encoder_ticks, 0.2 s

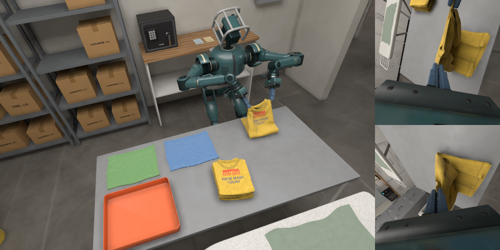R joints 99 42 -84 105 -105 65 -31, 560 -95 978, 59 35 -73, -77 -2 -64, 4. L joints 97 37 -79 105 -110 70 -24, 555 66 985, 61 -33 -72, -76 -2 -64, 2. Torso joints 255. Base. Camera 1484 -670 1818, -72 14 -68, 27 96 -9
3178,2528,1097,3240,855,2782,1694,4,3150,2471,1147,3244,795,2840,1773,2,255,0,0,2048

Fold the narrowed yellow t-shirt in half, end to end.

3157,2550,1087,3311,796,2767,1754,0,3132,2500,1135,3316,753,2839,1817,0,255,0,0,2048
